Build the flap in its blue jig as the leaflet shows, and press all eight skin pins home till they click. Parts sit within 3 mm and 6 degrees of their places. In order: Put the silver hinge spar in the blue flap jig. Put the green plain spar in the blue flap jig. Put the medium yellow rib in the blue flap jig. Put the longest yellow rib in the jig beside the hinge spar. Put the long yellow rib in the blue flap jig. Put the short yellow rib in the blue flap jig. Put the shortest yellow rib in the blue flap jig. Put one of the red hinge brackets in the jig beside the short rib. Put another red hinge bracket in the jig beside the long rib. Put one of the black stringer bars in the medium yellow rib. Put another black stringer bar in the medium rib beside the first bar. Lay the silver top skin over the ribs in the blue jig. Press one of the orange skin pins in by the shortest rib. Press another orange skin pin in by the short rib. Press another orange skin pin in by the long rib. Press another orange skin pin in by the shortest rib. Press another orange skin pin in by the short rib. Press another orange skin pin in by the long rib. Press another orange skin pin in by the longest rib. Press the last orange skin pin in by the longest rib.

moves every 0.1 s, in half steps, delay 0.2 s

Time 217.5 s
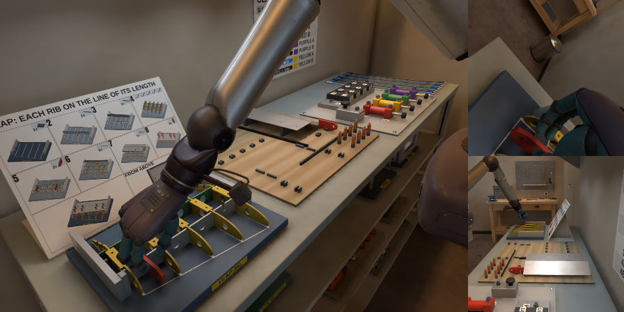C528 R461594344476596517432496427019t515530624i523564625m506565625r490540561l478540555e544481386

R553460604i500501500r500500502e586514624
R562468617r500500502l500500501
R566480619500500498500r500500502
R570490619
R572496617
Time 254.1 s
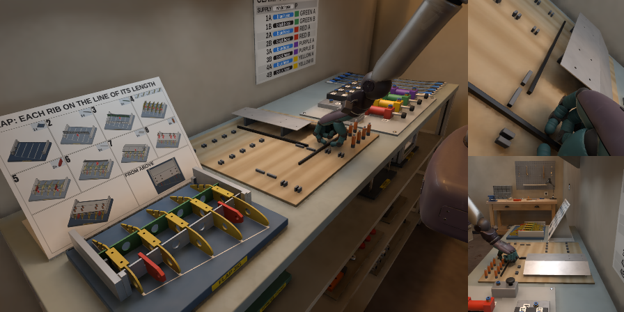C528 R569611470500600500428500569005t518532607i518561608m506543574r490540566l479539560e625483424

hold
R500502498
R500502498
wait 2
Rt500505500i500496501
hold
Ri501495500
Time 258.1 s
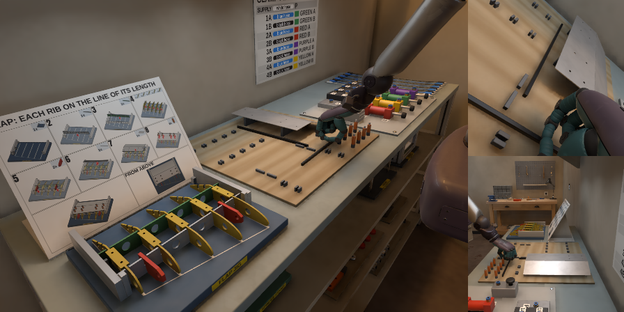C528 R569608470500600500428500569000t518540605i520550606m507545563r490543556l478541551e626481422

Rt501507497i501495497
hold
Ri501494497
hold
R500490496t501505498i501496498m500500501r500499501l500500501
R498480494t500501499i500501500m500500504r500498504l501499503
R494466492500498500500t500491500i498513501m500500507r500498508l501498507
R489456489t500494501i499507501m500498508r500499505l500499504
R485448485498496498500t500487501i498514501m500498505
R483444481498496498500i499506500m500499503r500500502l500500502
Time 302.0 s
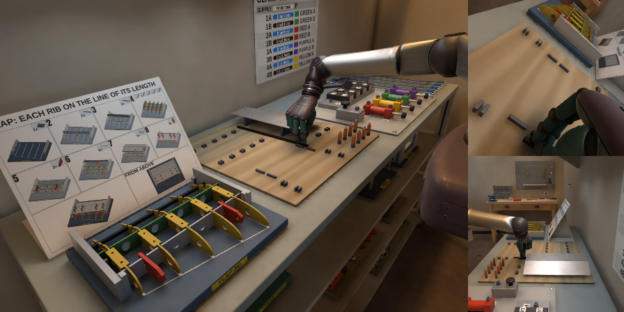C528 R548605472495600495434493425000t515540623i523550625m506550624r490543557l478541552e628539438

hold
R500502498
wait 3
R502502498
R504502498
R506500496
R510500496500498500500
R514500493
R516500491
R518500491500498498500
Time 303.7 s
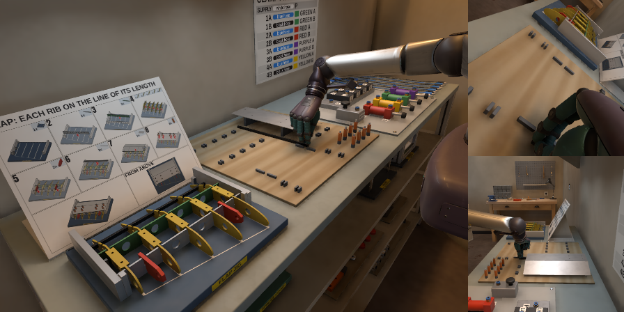C528 R552605471496600495435493424000t515540623i523550625m506549624r490543557l478541552e631539437

R512500493
hold
hold
hold
hold
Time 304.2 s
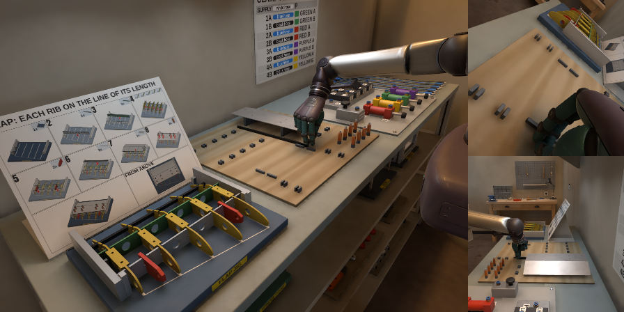C528 R554605470496600495436493423000t515540623i523550625m506549624r490543557l478541552e633539437

R500496496t501507498i499496499m499497499
R502492496t501508498r500500499
R502486498l500501499
R502482498502500502500
R498482500506500506500t501504499i500499499m500500499r500500501l501499501
R494484500511502511500t500497500i501507501m501506500r500499504l501497503
R490488500517504515500t500490501i500507499m501512501r500498508l501498507
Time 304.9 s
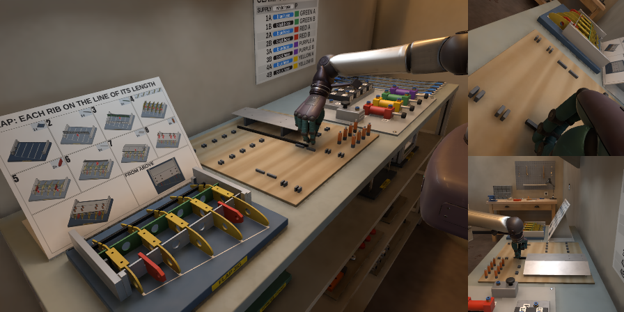C528 R555604470496600495437494423000t515541623i523550625m506549624r490542557l478542551e634538436

R488490499519506519500t500492501i501510501m501509501r500500505
R486490499521506519500t500489501i500512500m500512501r500500503l500500504e539512484
R484490499521506521500t500494500i500507500m500506500r500500502
R484492501521506521500t500491500i500509500m500509500r500499502l500500501
R484492503523506521500t500495500i500505500m500504500
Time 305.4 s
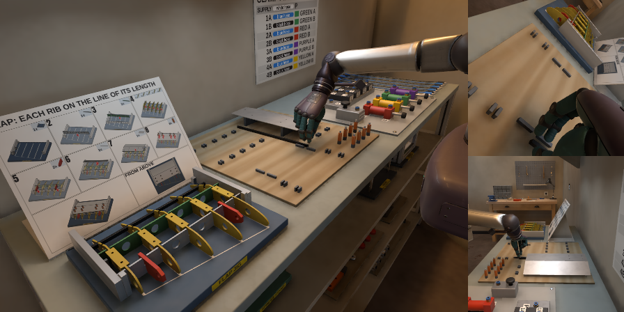C528 R553601471487599505435495424015t515532624i524562626m507562625r490541564l479539558e640538434

R484496505523506521500t500494500i500506500m500505500
R482500509523506521500t500495500i500504500m500504500
R483504511523504521500
R483506511521506521500i500502500m500502500
R484508509517504517500
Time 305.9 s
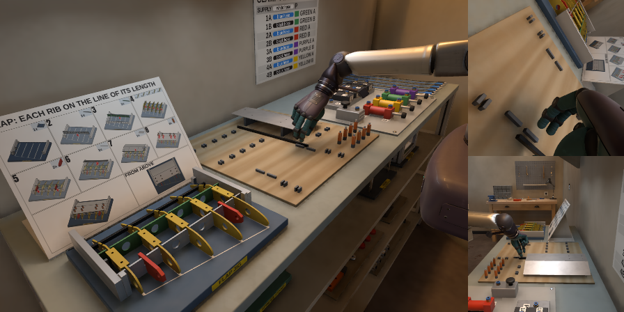C528 R549600472475595519433497426033t515523624i524571625m507571625r490540566l479539559e646541431

R486510509513504511500
R488512509
R490514506504500504500
R490514506
R492514504
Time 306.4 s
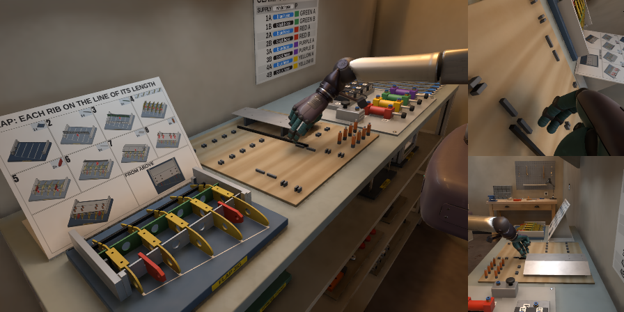C528 R545602475466589531431499428038t515520624i524574625m507573625r490540566l479539559e649545429

R494510504500500500500
R496506502
hold
hold
hold
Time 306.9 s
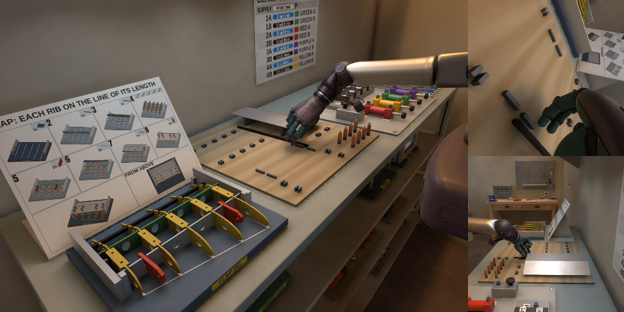C528 R544605477465588532431498428038t515520624i524574625m507573625r490540566l479539559e647547429

R498500500
R498502502e496510500
R500502506
R504502508
R509498512
R511498513
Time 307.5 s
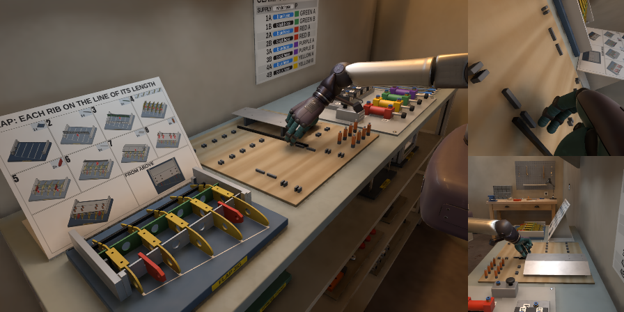C528 R544605477465588531431498428038t515520624i524574625m507573625r490540566l479539559e647548429

R511498511
R510498509
R510498507
R508498506
hold
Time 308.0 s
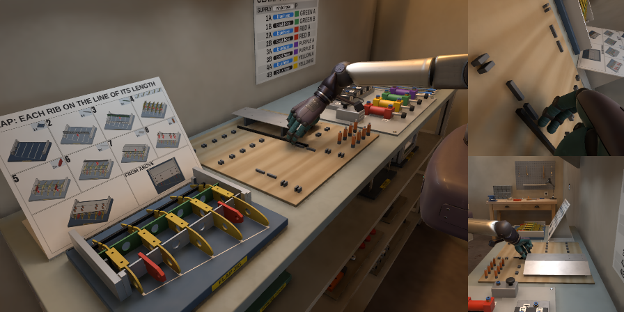C528 R545605480465588531431498428038t515520624i524574625m507573625r490540566l479539559e646548430

R504498500
hold
hold
hold
hold
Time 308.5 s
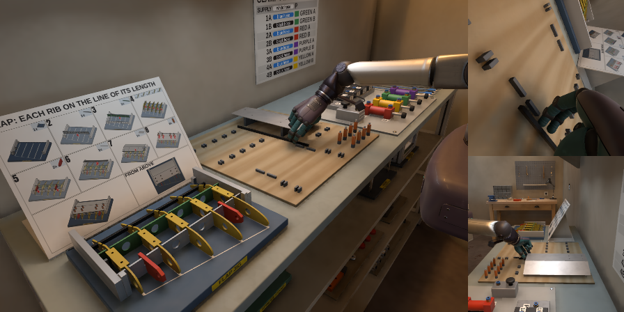C528 R546605481465588531431498428038t515520624i524574625m507573625r490540566l479539559e647548429

R498498496
R496498494
R492496490
R491494488
R493492488
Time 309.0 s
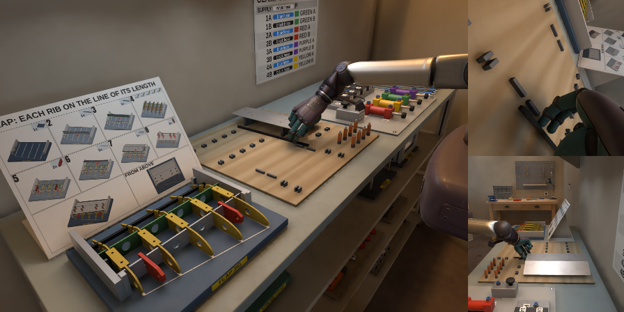C528 R546605481465588531431498428038t515520624i524574625m507573625r490540566l479539559e647548429

R498492490
R500488490
R499486486t500497500i500503500m500503500
R497484478
R495486470t500494500i500505500m500506500
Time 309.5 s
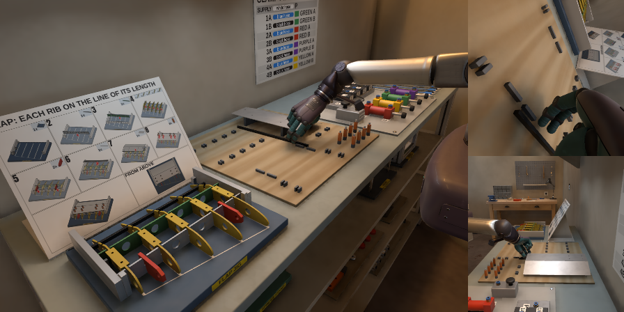C528 R545604479465588531431498428038t515520624i524574625m507573625r490540566l479539559e647547429

R488488467498500498500t500494500i500505500m500506500
R484490465496500496500t500495500i500505500m500505500
R478492463492498492500t500492500i500508500m500508500e485488511
R474494463489498489500t500495500i500505500m500504500e477488515
R470498463487496487500t500489500i500510500m500510500e467486520
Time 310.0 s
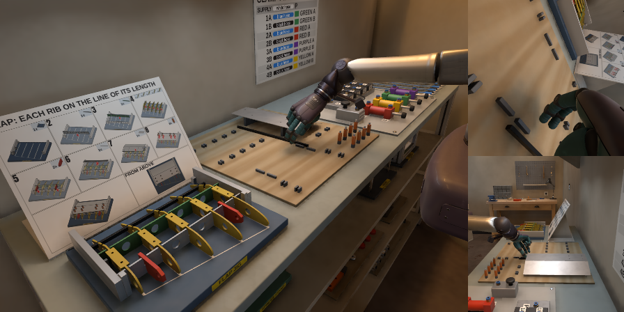C528 R544602475466589531431498428053t515513624i524581625m507581625r490540566l479539559e648545429

R466498464485496487500t500495500i500504500m500504500
R466498466485496487500t500488500i500511500m500512500
R466500468485498487500t500495500i500505500m500505500
R469500474483498485500t500491500i500509500m500510500
R471500481481496481500
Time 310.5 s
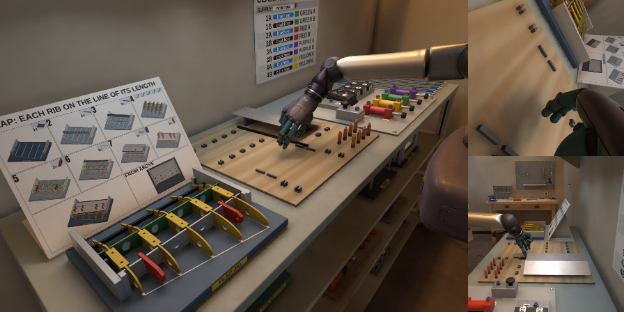C528 R538602468472593522432498426077t515501624i524593626m507593625r490540566l479539559e642542433

R473500485479496479500t501493499i500506499m499508500
R473502487479496479500t501495499i500504499m499505500
R479506489483496483500m500503500
R484508491487498489500
R492512494
